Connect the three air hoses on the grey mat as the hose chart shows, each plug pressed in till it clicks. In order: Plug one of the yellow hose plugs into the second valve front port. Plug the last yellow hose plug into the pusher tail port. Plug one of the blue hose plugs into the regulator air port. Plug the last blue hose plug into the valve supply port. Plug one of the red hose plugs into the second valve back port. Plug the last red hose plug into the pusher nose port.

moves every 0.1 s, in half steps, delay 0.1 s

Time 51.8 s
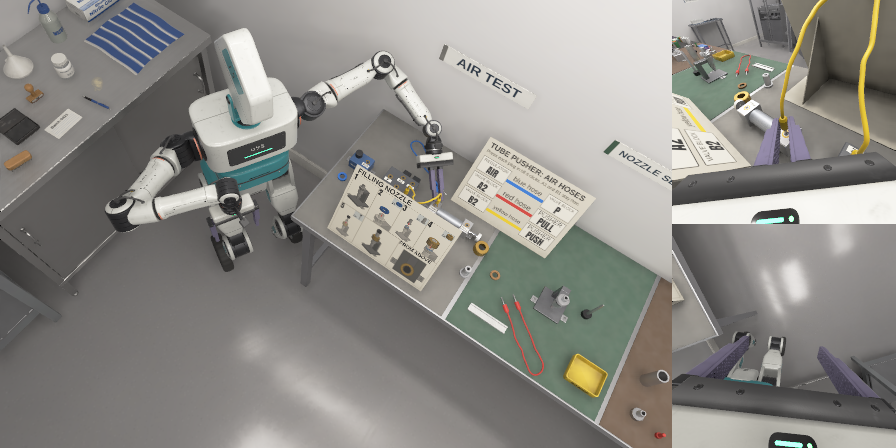C563 R452883432500600500410500456128e379828417 L633908481514550415401500484014e573845585

hold
L501506497
L501506497
hold
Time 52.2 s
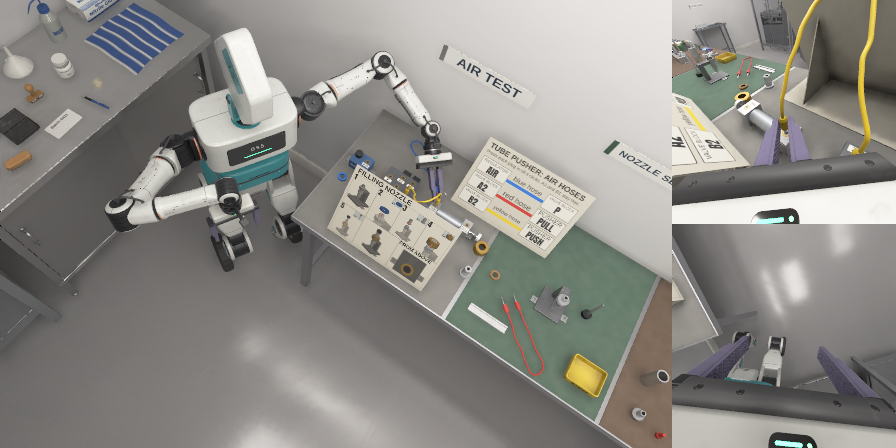C563 R451883432500600500410500456128e379828417 L633909481515548414401500483014e573846586

L501508497
L501512497
L500518500498502501500
L499524498496502500500
L499524498493500499500
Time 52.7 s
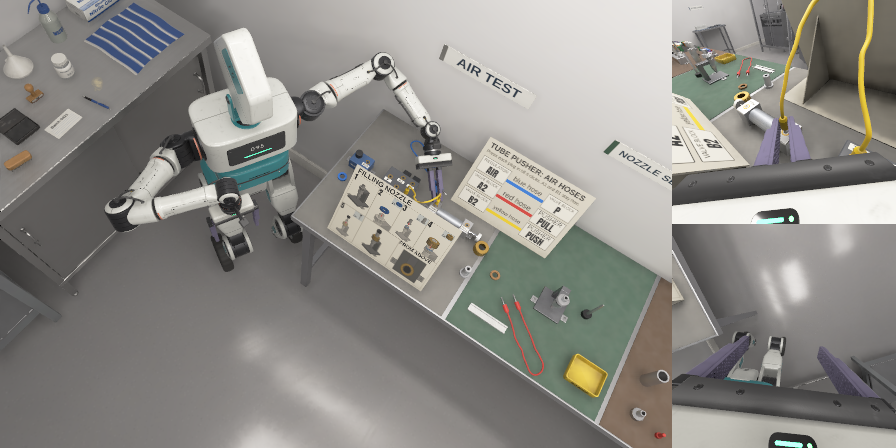C563 R451883432500600500410500456128e379828417 L633910481514547413401500484014e573846585

L500526500493500499500
L500530500496500500500
L500536500
L500540500
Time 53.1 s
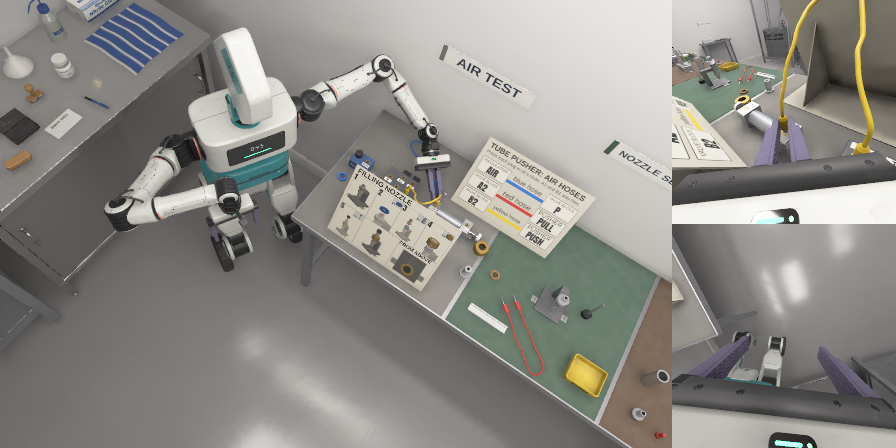C563 R451883432500600500410500456128e379828417 L633911481515539409401500484014e574849585

L499536503503500501500
L499524503500500500500
L499522503505500502500
L500522500513500502500
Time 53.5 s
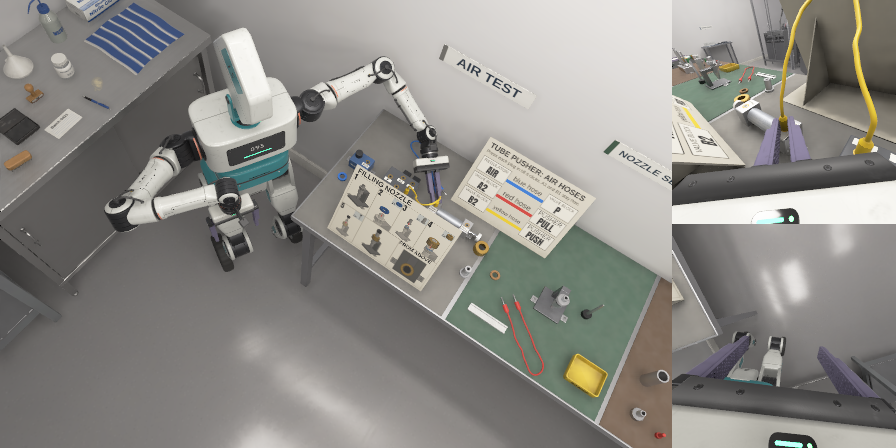C563 R451883432500600500410500456128e379828417 L633914481515538409401500484014e574850584

L500520500513500502500
hold
hold
L499528503503500501500
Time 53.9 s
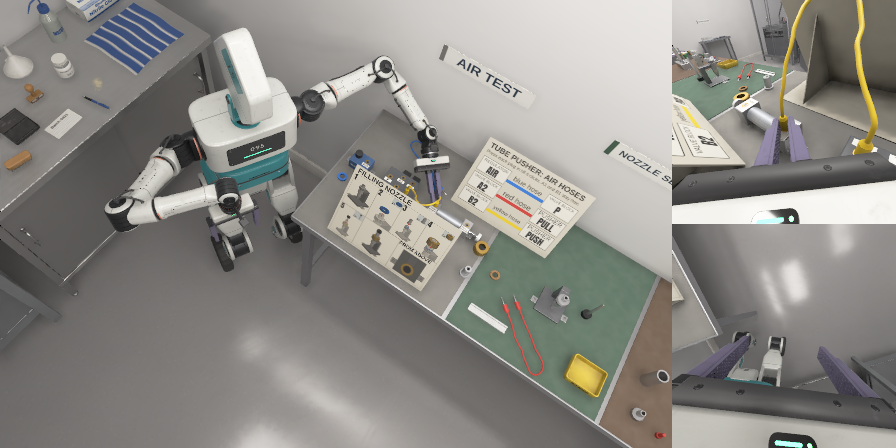C563 R451883432500600500410500456128e379828417 L633914481515541410401500483014e574849585

L499534503501500502500
hold
L501530502511500503500
L499516503521500504500
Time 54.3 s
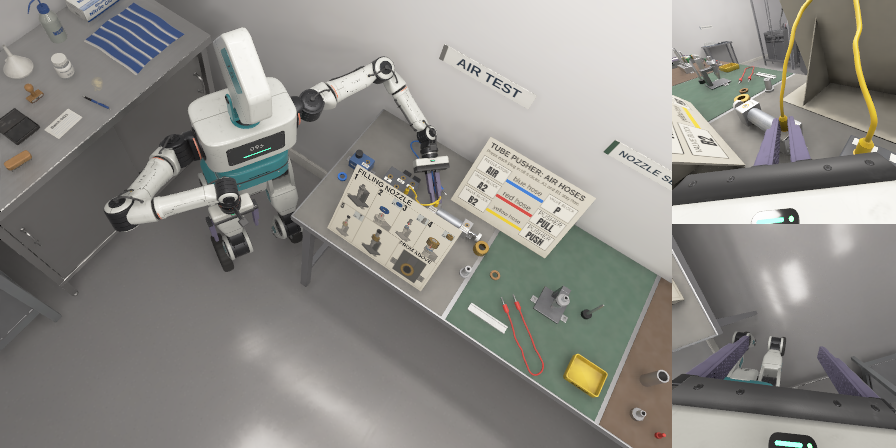C563 R451883432500600500410500456128e379828417 L633914481515538409401500483014e575850584

L499500503526500506510
L500496504518500504506
hold
L499496503
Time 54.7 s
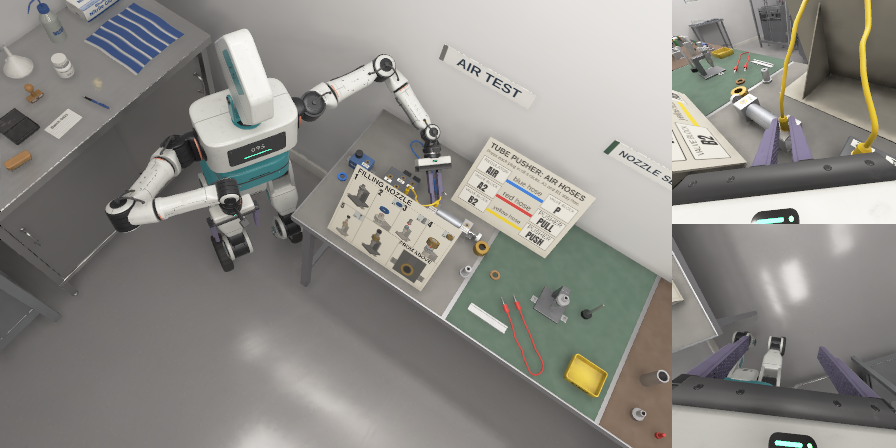C563 R452883432500600500410500456128e379828417 L634914481514550415401500484024e574847584

hold
hold
L499498503500500500514
L498492513
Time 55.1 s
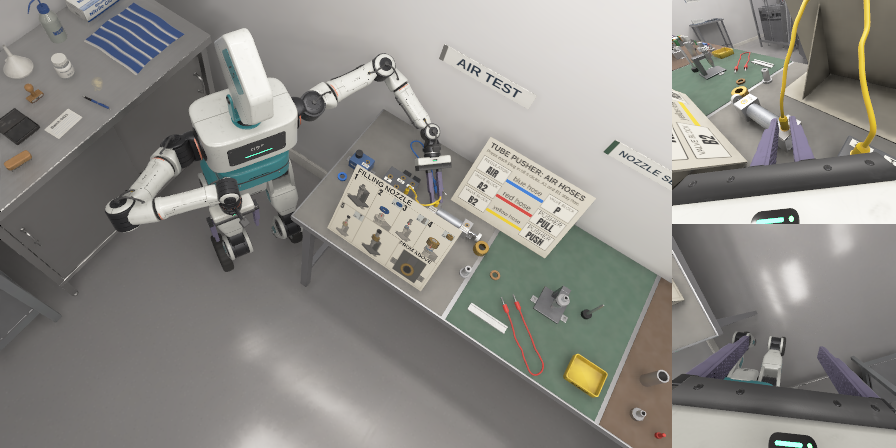C563 R452883432500600500410500456128e379828417 L633913481514550415401500484020e574847585

L496484525
L494476535
L491468542
L492464543
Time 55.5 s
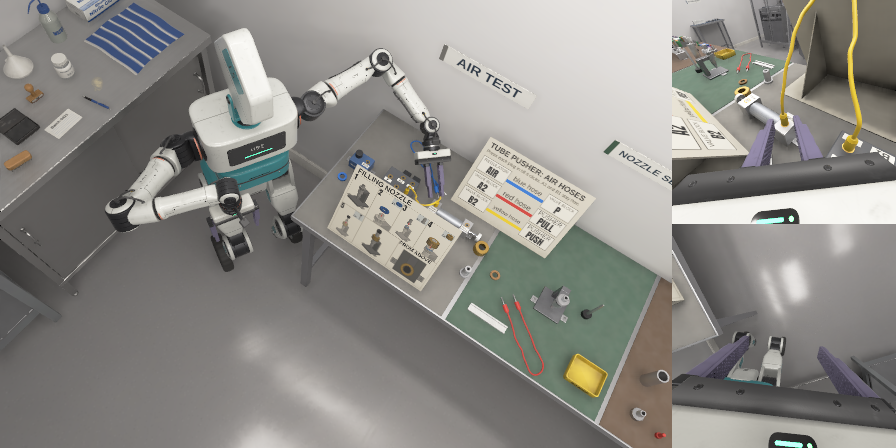C563 R452883432500600500410500456128e379828417 L632909487514550415401500483034e571844588

L493464541
L494470531
L497478523
L497488511
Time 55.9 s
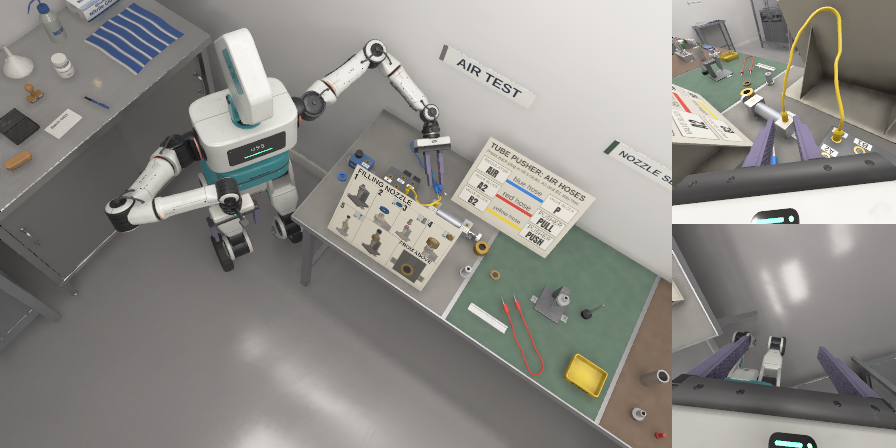C563 R452883432500600500410500456128e379828417 L631901496514550415401500483034e565839594

L499496503
hold
hold
L525494495503500501508
L550486491510500501500
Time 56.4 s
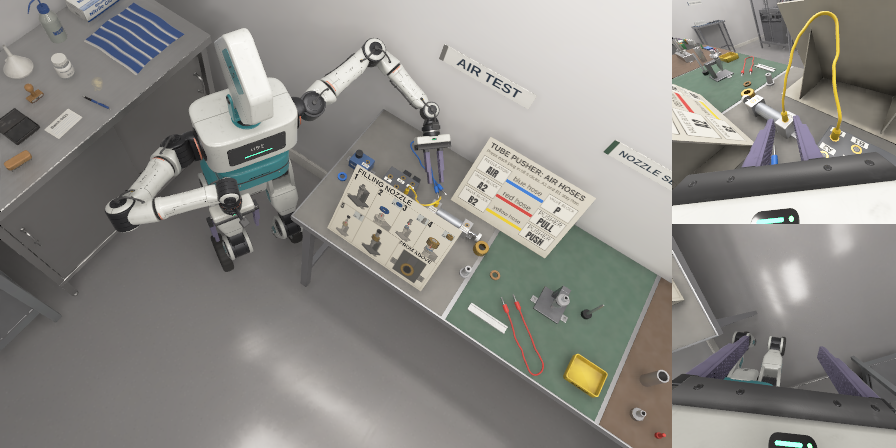C563 R452883432500600500410500456128e379828417 L631901496514550415401500484034e565839595

L551490488528494505500
L540496489544488510500e528482459
L529498495544470512500
L525500500536452512500
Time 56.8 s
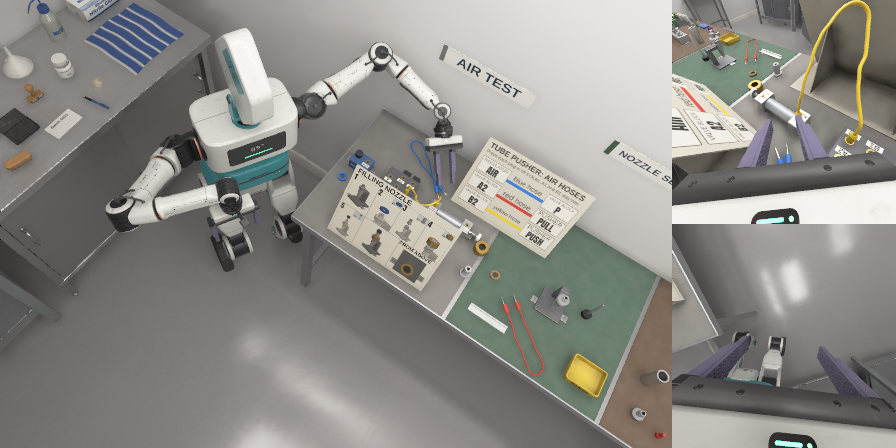C563 R452883432500600500410500456128e379828417 L640899494514566427402499480042e571837586

L515500498532444512500
L512500498526442513500
L510502497522440515500
L508504498519440517500
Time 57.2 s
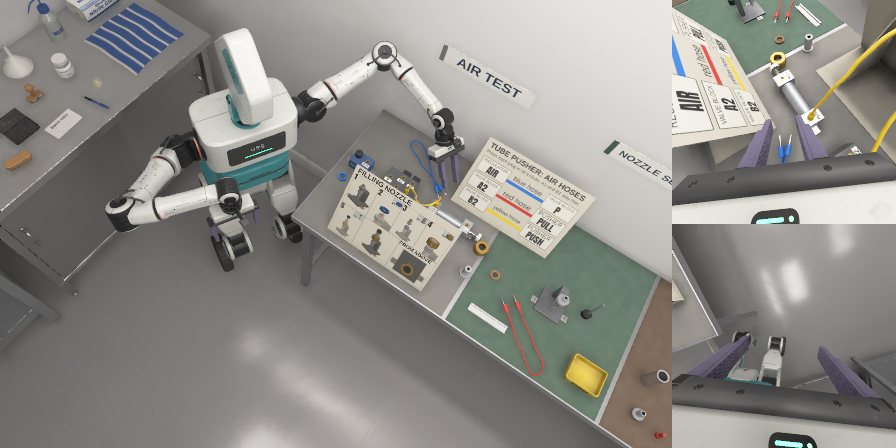C563 R452883432500600500410500456128e379828417 L645899494531584455417500444042e573825577

L504506500515440519500
L503506501513438520500
L503506501511438519500
L502506499507440521500
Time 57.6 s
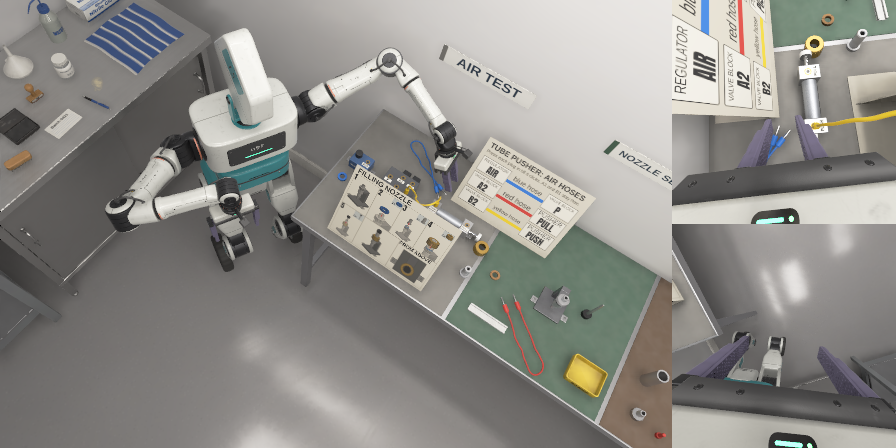C563 R452883432500600500410500456128e379828417 L646900494533593482451500413042e576816560

L500508500504440520500
L499508503503440521500
L499506503501440522500
L499506503498440522500
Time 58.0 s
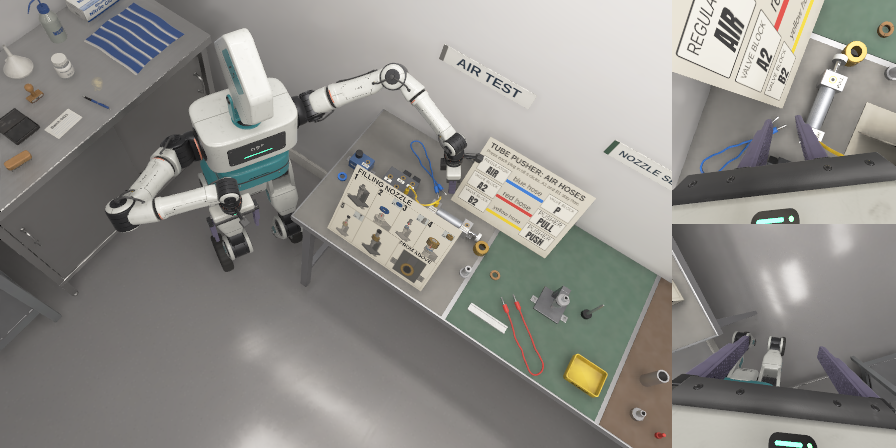C563 R452883432500600500410500456128e379828417 L646902494522598499496500400042e578815543

L499508503496440521500
L497508504493440520500
L497508504490440519500
L497508506487440518500
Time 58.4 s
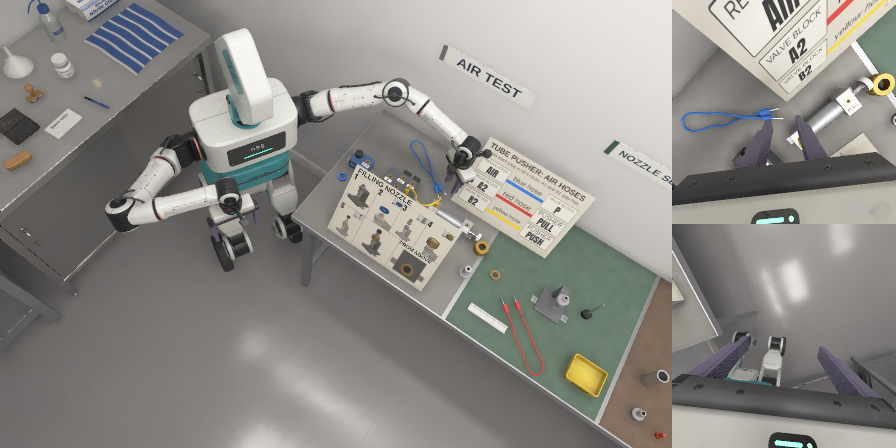C563 R452883432500600500410500456128e379828417 L646903495504600503541501409042e581821533

L497508506485440518500
L495508507484440516500
L495510507482440512500
L496510509479440512500
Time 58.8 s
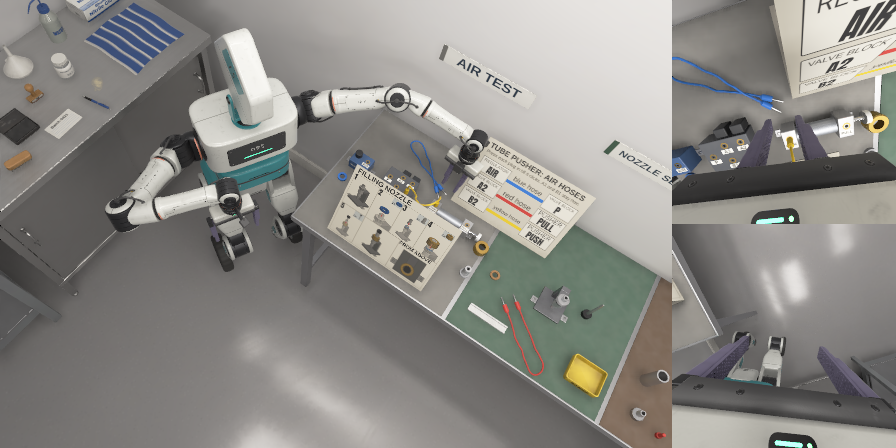C563 R452883432500600500410500456128e379828417 L645905496492599491578500437042e583827534

L495508512476442511500
L493508513474442507500
L491508512472446504500e480482591
L488510511470450503500e474474576
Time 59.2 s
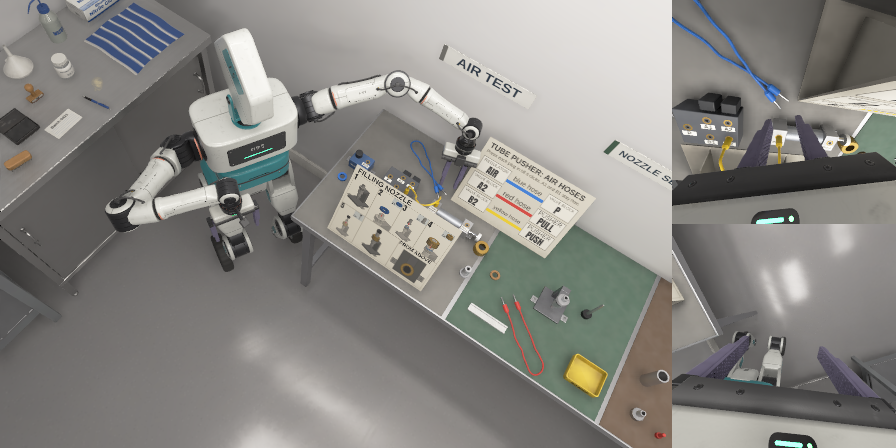C563 R452883432500600500410500456128e379828417 L644907498494595470598500478042e582826551

L489510517467460502500e470476569
L487512526459472500500e468492575
L486514533460482497500e471504571
L486514540471490498500
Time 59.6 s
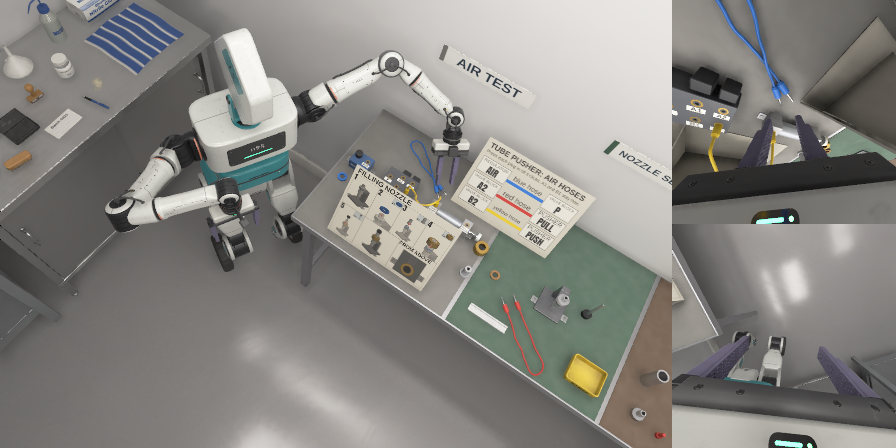C563 R452883432500600500410500456128e379828417 L640910502506581442599500510042e575822572

L486512537486498499500
L491508521
L497504506500500500500
hold
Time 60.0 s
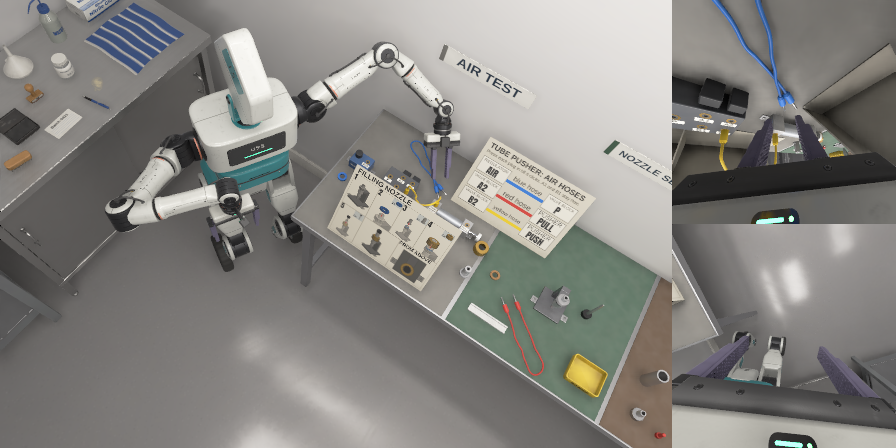C563 R452883432500600500410500456128e379828417 L638911508508574434599500513042e572823577

hold
hold
hold
L501498502
hold
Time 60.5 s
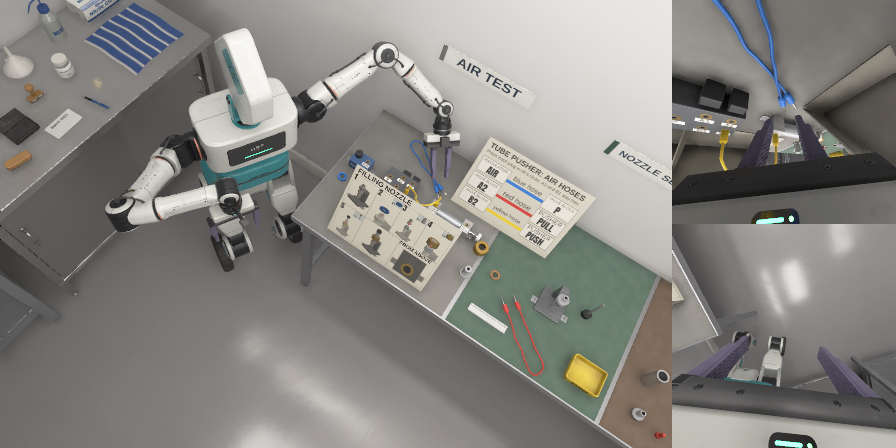C563 R452883432500600500410500456128e379828417 L638912508509574434599500513042e572823577

hold
L500508488500500500473
L503516476500498500500
L506522465
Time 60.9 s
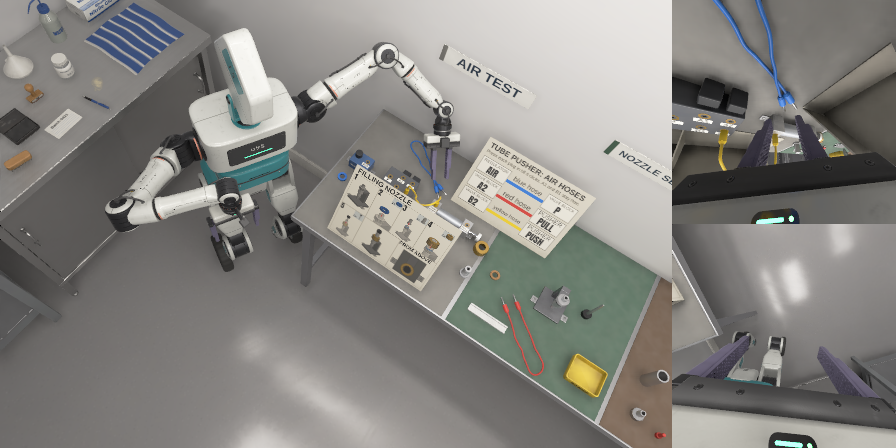C563 R452883432500600500410500456128e379828417 L639913507509575434599500513042e573823577

L507524459500498500500
L507528459
L506530462500496500500
L506526469
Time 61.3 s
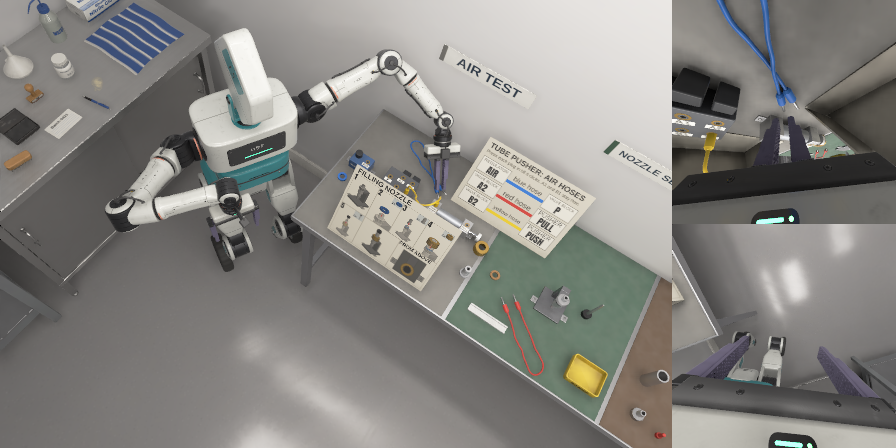C563 R452883432500600500410500456128e379828417 L640918498509575434599500514015e576828574

L503522480
L502522492
L499526498
L500522500
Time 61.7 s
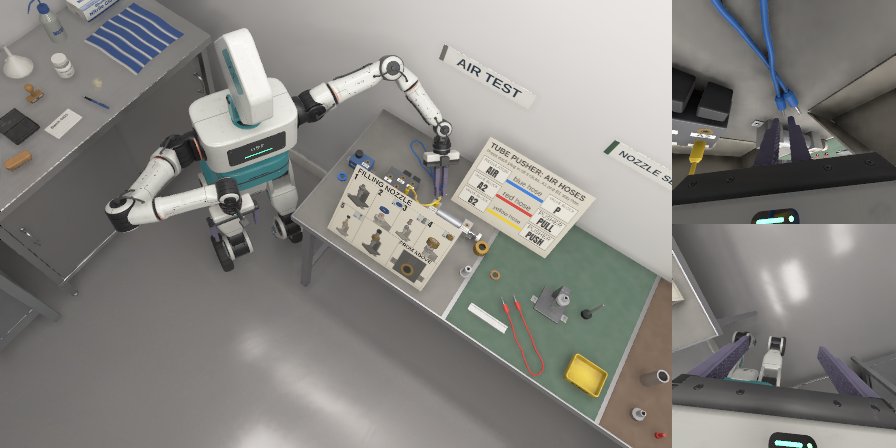C563 R452883432500600500410500456128e379828417 L640924495510575434599501516015e579833572

L500518500
L502512499
L500508500
hold
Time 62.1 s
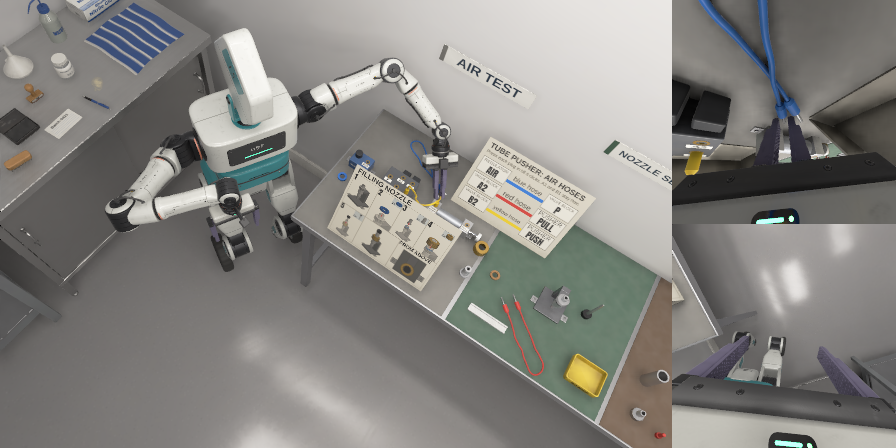C563 R452883432500600500410500456128e379828417 L640927494510575434599500516015e580836572

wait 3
L500500500500500500496
hold
hold
L500500500500500500497
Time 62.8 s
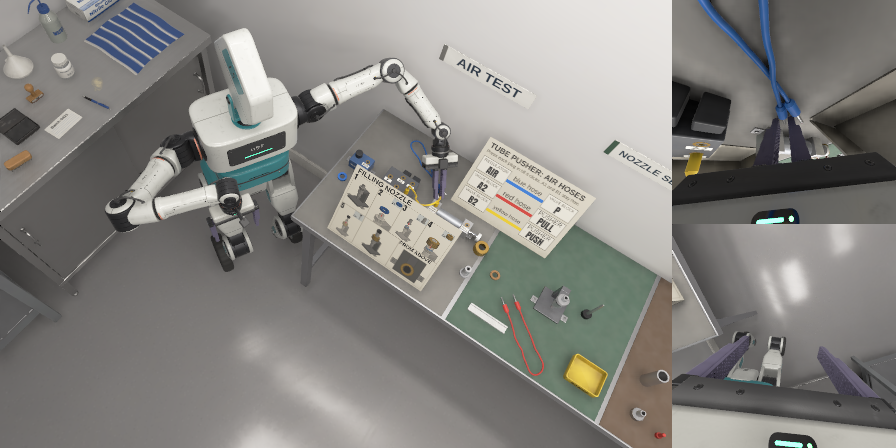C563 R452883432500600500410500456128e379828417 L640928495510575434599500516011e580836572

hold
L500500500500500500497
hold
hold
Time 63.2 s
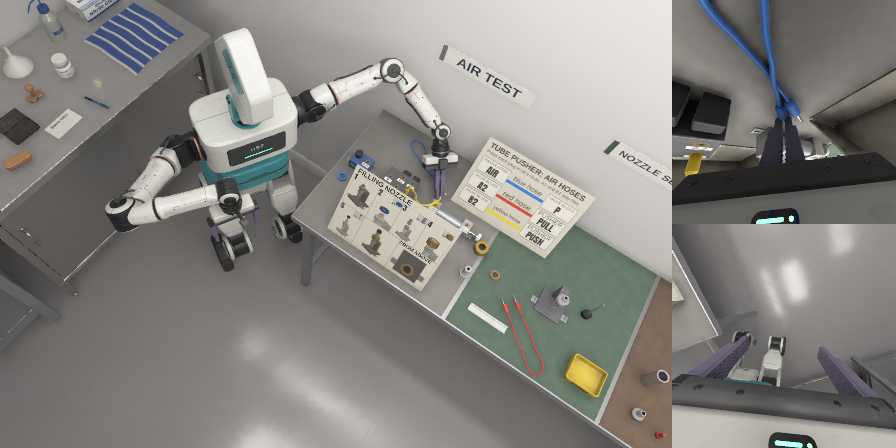C563 R452883432500600500410500456128e379828417 L640928495510575434599500516005e580836572

hold
L494500501
L485500502500500500506
L480500502
L481500503
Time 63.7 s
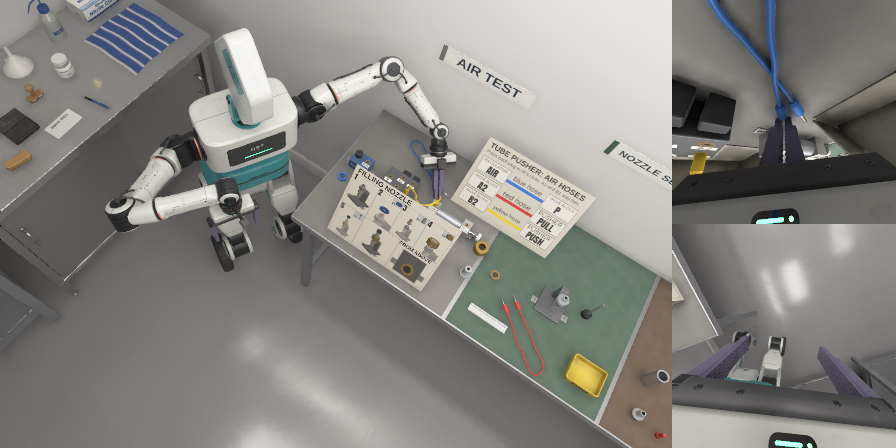C563 R452883432500600500410500456128e379828417 L638928495510574434599500516005e579835572

L481500503
L483500503500500500521
hold
hold
